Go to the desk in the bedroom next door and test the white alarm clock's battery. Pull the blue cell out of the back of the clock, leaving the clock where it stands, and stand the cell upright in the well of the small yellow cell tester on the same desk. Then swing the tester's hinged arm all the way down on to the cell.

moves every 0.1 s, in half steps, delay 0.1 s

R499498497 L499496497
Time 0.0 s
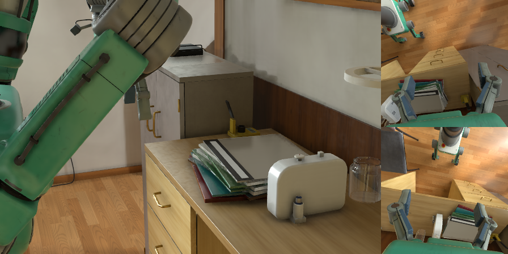C517 R472572515500600500468500595116e483519431 L437576646500600500469500595116e407502568

B503503500
B512510500
B524521500
B534530500
R500500513 B541537501
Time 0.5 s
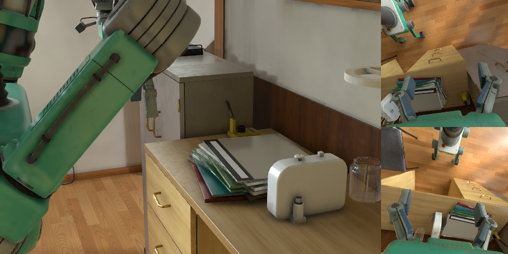C517 R478572523500600501468499595116e489519442 L443575654500600501469499595116e413502578

B545540501
L493500506 B545539501
B541535500
B533528500
B523518500
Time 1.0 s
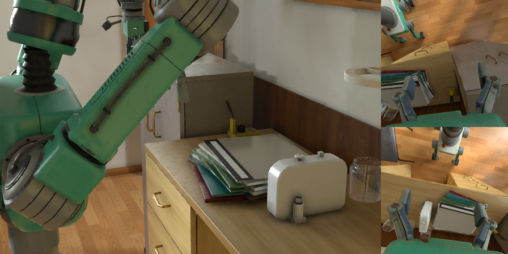C517 R492573552500600499467501595116e503519466 L456577682500600499468501595116e427502603

B511508500
hold
hold
hold
hold
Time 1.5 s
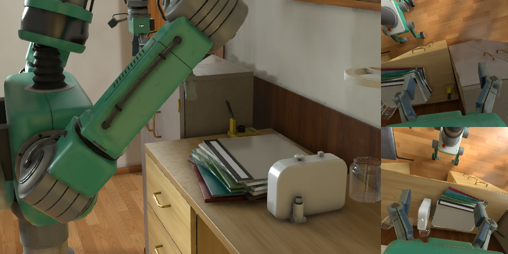C517 R494572551500600500467499595116e505519467 L458575682500600500468500595116e429501604

hold
hold
hold
hold
hold
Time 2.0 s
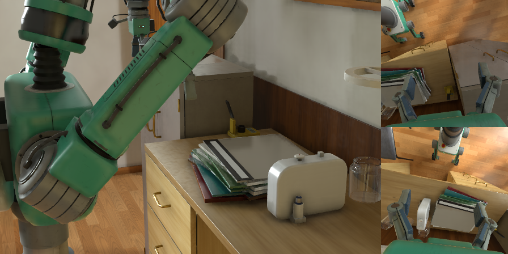C517 R493572553500600500467500595116e505519469 L458576684500600500468501595116e429502606

R505506485502520501460 L500496496
R513516473505542503460
R521526461509564504460
R525530452510580507500
R527534451508590511460e490490438
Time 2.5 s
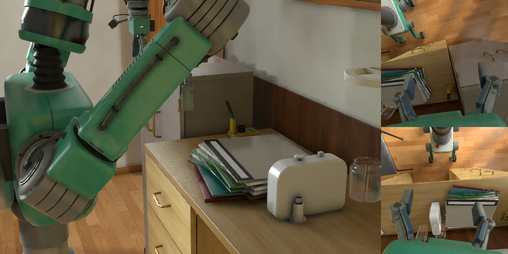C517 R497578546498600505509495599089e505518459 L458576683500600500468500595116e429502605

R533536454507594512460
R536536457507596512465
R538538456508596515500
R540540457508594517500
R541540460507594519500
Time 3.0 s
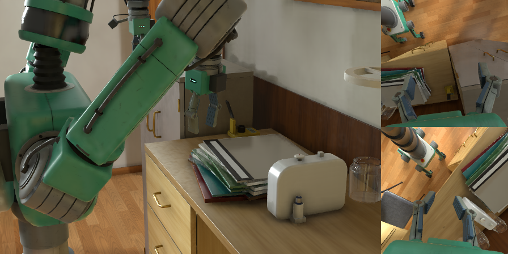C517 R507588536494598516581496558041e502517444 L458576683500600500468500595116e429502606

R544538463505594522500e507516461
R547536465504594524500e510518465
R549538466503592526500e518526466
R549536470502592525500e516524470
R549536472502592529500e512518479
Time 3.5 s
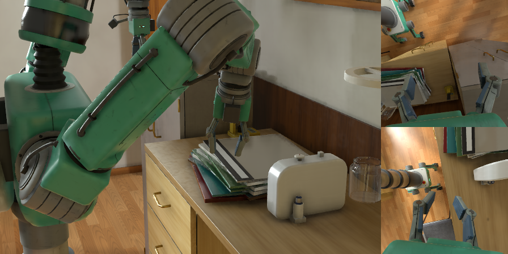C517 R519599528490596526596516478041e504522434 L458576683500600500468500595116e429502606

R549534475501592531500e511520481
R550534477500590533500e517526482
R551536480500590533500e525534485
R556536484499590535500e527534489
R556536489497588539500e533542491
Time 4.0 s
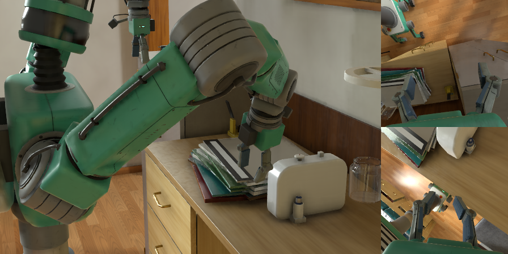C517 R534609523487592536542538418041e509529430 L458576683500600500468500595116e429502606

R556534493498586541500e537550491
R558532499498586541500e538554494
R560530504496586542500e539554501
R562530509494584546500e540554510
R565526517495584548500e542560515
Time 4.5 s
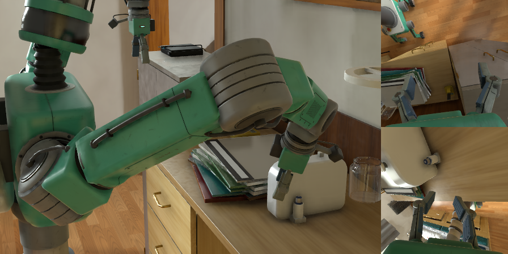C517 R550618523482588545458535416041e519542429 L458576683500600500468500595116e429502606

R565522526495582548500e542568518
R560516533496576547500e540566523
R553512538496568542500e535556534
R538506536496550531500e526540534
R523502531497532521500e519532526
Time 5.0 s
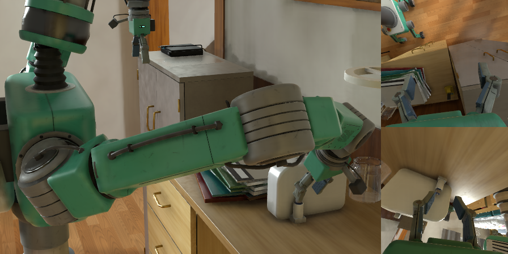C517 R565623531479582553409504458041e527556435 L458576683500600500468500595116e429502606

R509498518
R502498505499506502500
hold
hold
hold
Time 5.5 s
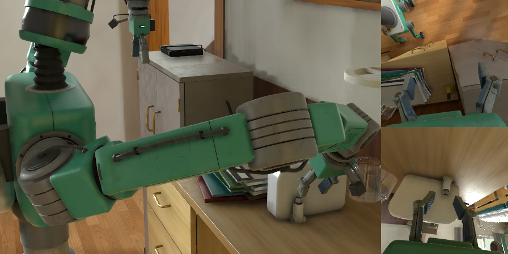C517 R566623534480582553406500465041e529558437 L458576683500600500468500595116e429502606

hold
R496496498
R496494498
hold
hold
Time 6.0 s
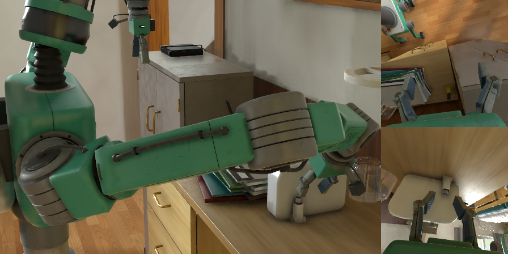C517 R566623534480582553406500465041e528558437 L458576683500600500468500595116e429502606

hold
R490512513
R481528526502502501500
R479540536502504501500
R480538537501504498500
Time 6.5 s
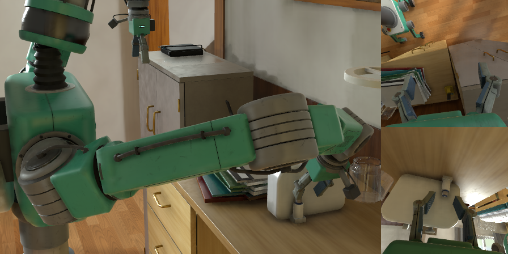C517 R564628538480582554406500466041e530559440 L458576683500600500468500595116e429502606

R484530530
R488520521500502500500
R494510508
hold
hold
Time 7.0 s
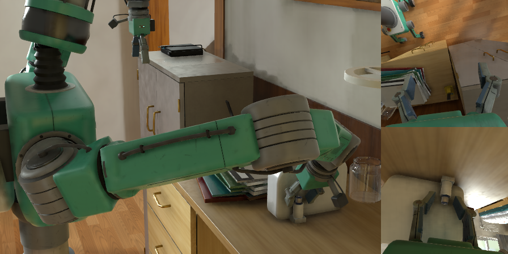C517 R561633543481582554405500468041e531561443 L458576683500600500468500595116e429502606

R498496499501500498460
hold
R498498499500500500500
R497498496
hold
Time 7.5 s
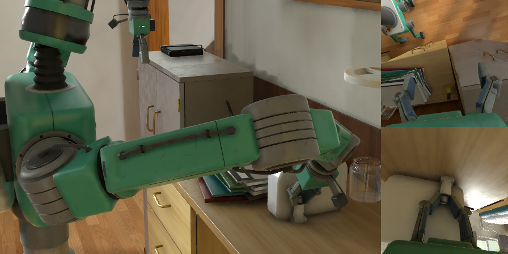C517 R561633543481582554405500467014e531561443 L458576683500600500468500595116e429502606

hold
hold
hold
R496486498
R496472500
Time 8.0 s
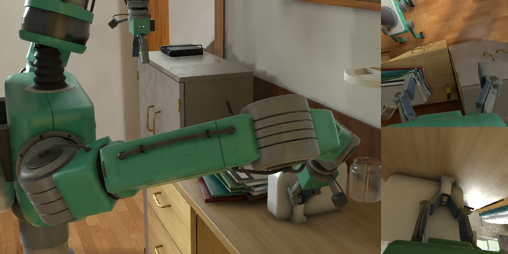C517 R561633543481582554405500468014e531560443 L458576683500600500468500595116e429502606

R496454500
R495448497 L496496498
R494452495
R490464493
R475478484
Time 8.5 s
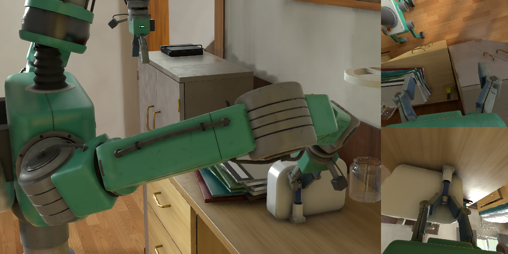C517 R560622543482582554405500468014e528555441 L458576683500600500468500595116e429502606

R454486472
R430484456
R415478445502498501500
R416464447504496502500
R431452454505494503500
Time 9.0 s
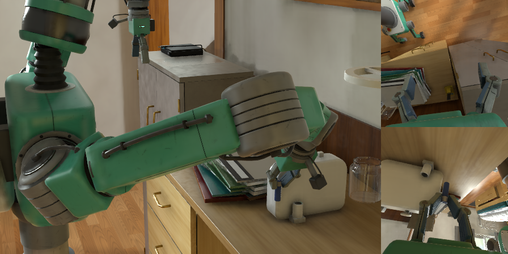C517 R543617532481581556406501467014e521549426 L458576683500600500468500595116e429502606

R453438463507492503500
R474430466509492504500
R489440471508494506500
R494458475505494504500
R498478486
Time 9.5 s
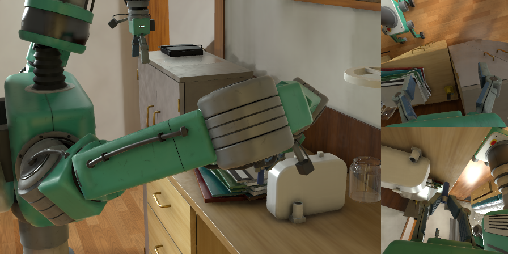C517 R536603524475577559408500462014e515549414 L458576683500600500468500595116e429502606

R498490495
hold
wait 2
B500501500
B501505501
B502513503
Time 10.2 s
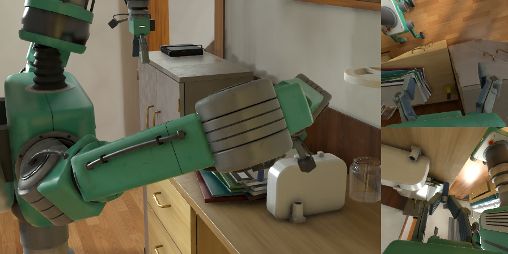C517 R536603523475577559408500461014e515549415 L458576683500600500468500595116e429502606

B504522505
B505532507
B507540510
B508548511
R495494506501500498500 B509554513
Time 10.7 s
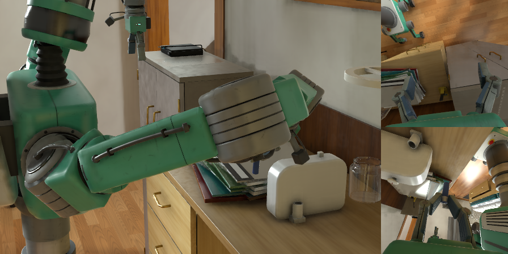C517 R535603537474576559409500459014e515548430 L453575696500600500466500594116e425502620

R497496501 B510560514
B511564516
B511568516
B511571517
B511573517
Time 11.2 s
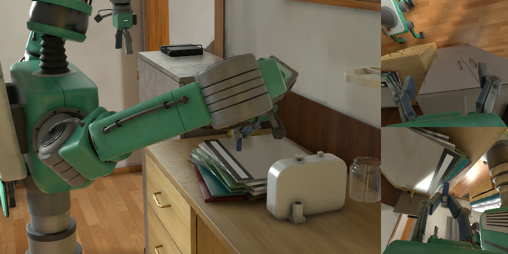C517 R527602580471576558411500454014e514548474 L436576733500600500461500592116e411502659

B512572517
B511570517
B511568516
B510564515
B510558514
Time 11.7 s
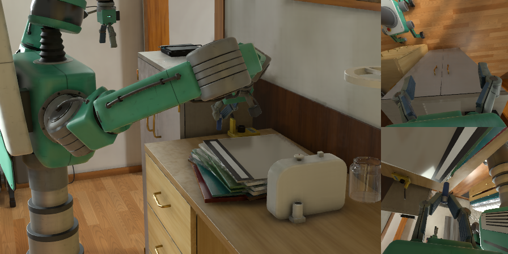C517 R518602619467576556414500449014e510549508 L418576768500600500456500590116e400502687

B509552513
B508545511
B506538509
B504529507
B503520505
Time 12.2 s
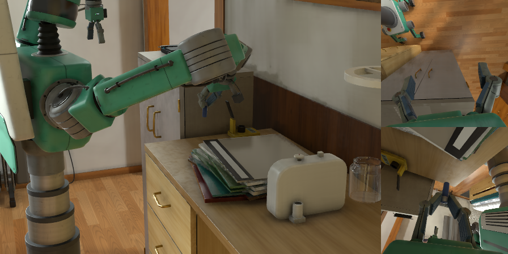C517 R508602652465577554416500445014e506549540 L402576795501600500452501588116e387501714

B502510502
hold
hold
hold
hold
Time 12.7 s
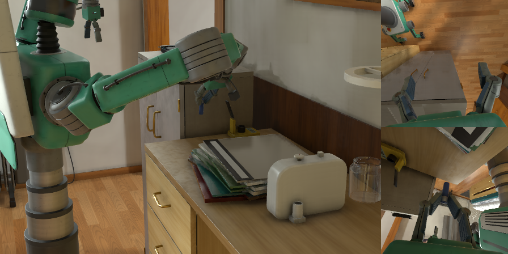C517 R507602655465576554416500445014e506549543 L401576798500600500451500587116e386501716

hold
hold
hold
hold
hold
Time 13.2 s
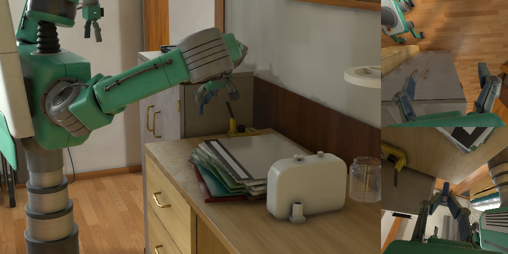C517 R507602655465576554416500445014e505549544 L400576798500600500451500587116e386502717

R517502515502500501500
R539508534505500503500 L498498499
R559514554506498505500
R572518563508498506500e540552565
R576520569510498507500e544572571
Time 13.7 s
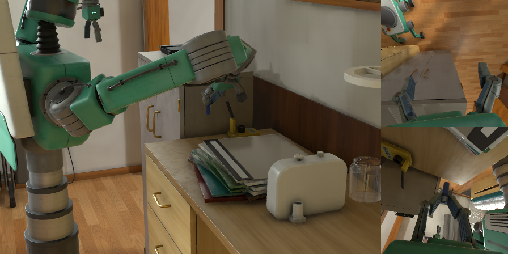C517 R514604662463574556417500444014e509551551 L400576798500600500451500587116e386502717

R580522569513500506500e540582574
R578520570511500505500e531576581
R575520571511500505500e524572591
R573520574511500505500e516574602
R570524577511500505500e507576616
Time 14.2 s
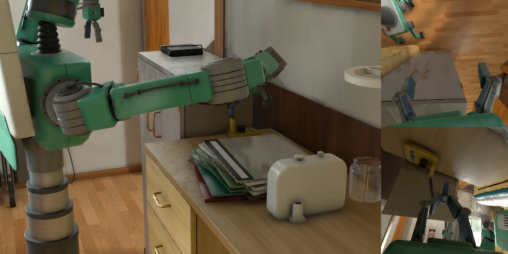C517 R537611682457566562418500443014e519573576 L400576798500600500451500587116e386501717

R553536571509500504500e496566611
R530542563507502503500e492556598
R507536545504502502500e489538566
R494524528
R493510510
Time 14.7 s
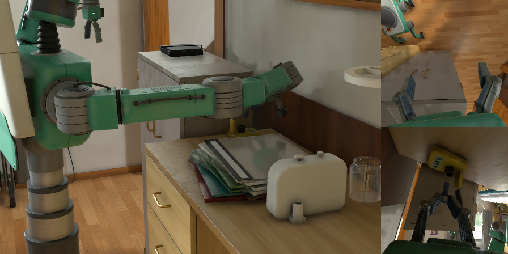C517 R546620698454560565418499442014e517585596 L400576799500600500452500587116e386501717

hold
R499496497
hold
R496498498
R490508498
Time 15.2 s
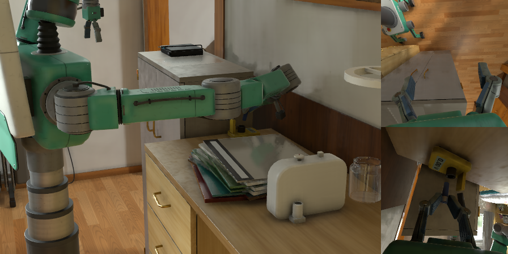C517 R545621699454561565418500442014e517585596 L400576798500600500451500587116e386501717

R486518498502500501500
R487516499
R495508497
hold
hold
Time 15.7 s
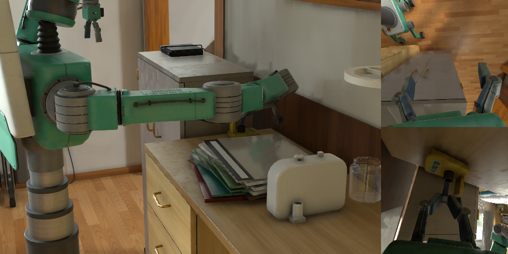C517 R544625699454560565418500442014e517587595 L400576798500600500451500587116e386501717

hold
R496502498
R495504497499500497500
R495506497
R497504496
R500502496
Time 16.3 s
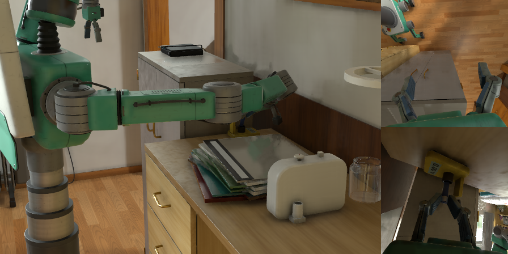C517 R543626699455561565418501442014e517587594 L400576798500600500451500587116e386501717

R502500496
R500498496
R500498496496500498500
R498496499490500493500
R494496504482500487500
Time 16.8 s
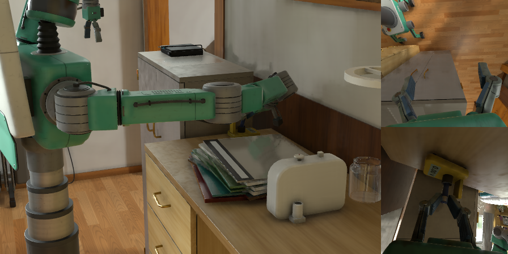C517 R544627699455563563418500442014e517587595 L400576798500600500451500587116e386501717

R489500508477500483500
R489506510474502481500
R489510508475500482500
R493510506478500485500
R495510502
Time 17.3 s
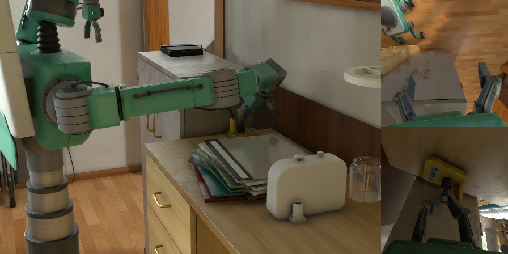C517 R542629701466581548418500442014e515579602 L400576799500600500451500587116e386501717

R496510500
R499506497
R499500497
hold
hold
R499500497500500500515
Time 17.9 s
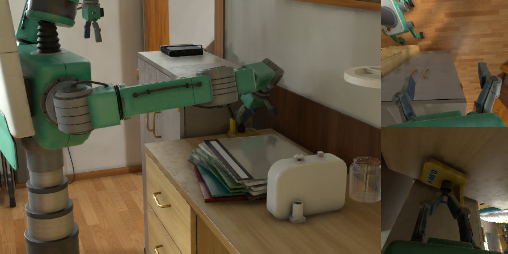C517 R541631702467582547418500443014e515579603 L400576799500600500451500587116e386501717

R499500497500500500509
hold
R499498497
hold
hold
R498484495
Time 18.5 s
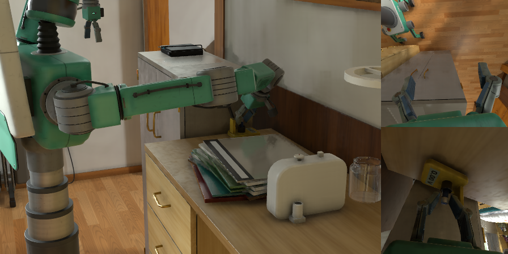C517 R541631702467582547418500443023e515579603 L400576799500600500451500587116e386501717

R501464494
R503438495
R504416497
R496412498500500500477
R487422494
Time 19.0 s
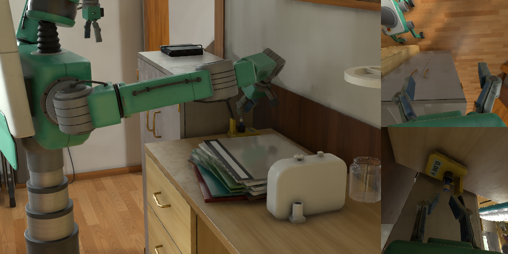C517 R542618702467582547418500443023e514572604 L400576798500600500451500587116e386501717

R470444488
R453462482
R434478480
R421486476
R421498476
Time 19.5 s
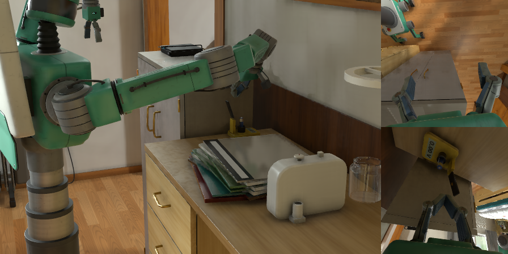C517 R531607699468582547418500443000e515564593 L400576799500600500451500587116e386501717

R439508480
R464520487
R486526496
R508526502
R528516506
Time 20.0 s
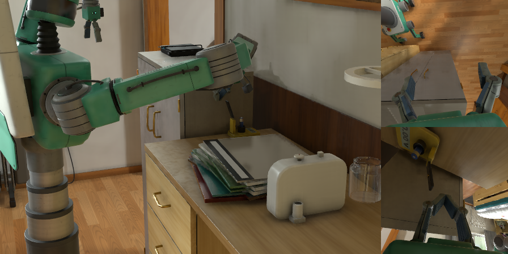C517 R521612696467582547418500443000e516564588 L400576798500600500451500587116e386501717

R543506511
R550500517
R551504518
R550510517
R544520514
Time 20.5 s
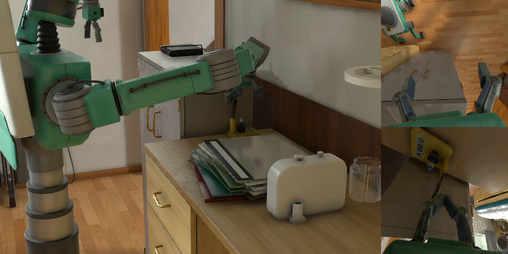C517 R532614700467582547418499443000e515569597 L400576799500600500451500587116e386501717

R536532513
R528536506
R519534502
R511526501
R506522501
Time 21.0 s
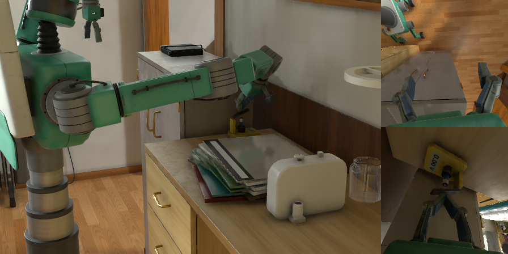C517 R540622703467582547418499442000e514574604 L400576799500600500451500587116e386501717

R503514499
hold
hold
hold
R501476494500500500540
R499448488500500500540
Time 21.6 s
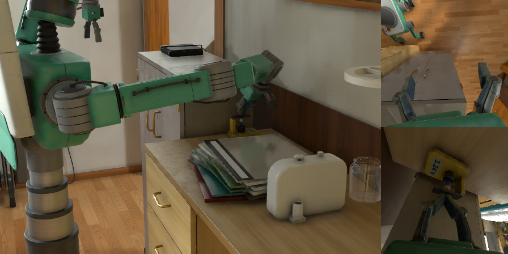C517 R541625703467582547418500443000e514576605 L400576798500600500451500587116e386501717

R496420476501500498540
R490416464501500498540
R493428463500500500540
R495450469499500502540
R498474481500500500540
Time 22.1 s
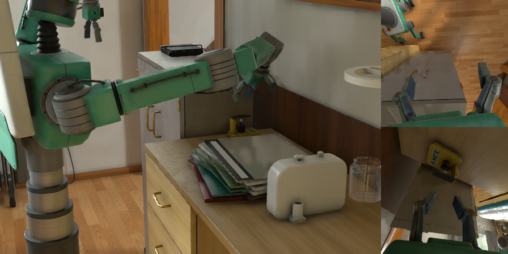C517 R540608697468582547418500443040e514566597 L400576798500600500451500587116e386501717

R500490491500500500540
R499498497500500500540
R498498499500500500540
R497498496500500500537
hold
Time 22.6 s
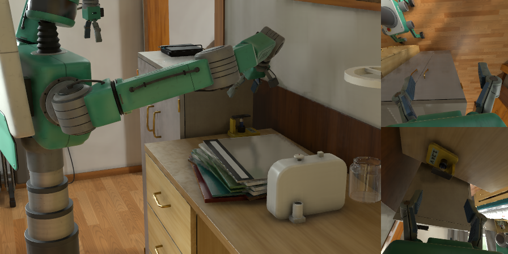C517 R540606696468582547418500443103e514565596 L400576799500600500451500587116e386501717

hold
hold
hold
hold
hold
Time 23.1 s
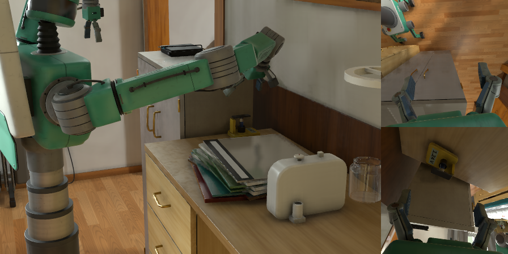C517 R540606695468582547418500443116e515565596 L400576799500600500451500587116e386501717

hold
hold
hold
hold
hold
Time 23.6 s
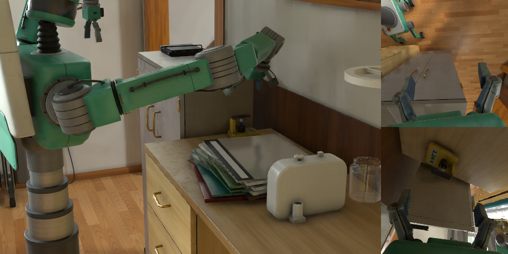C517 R540606695468582547418500443116e515565596 L400576799500600500451500587116e386501717

done
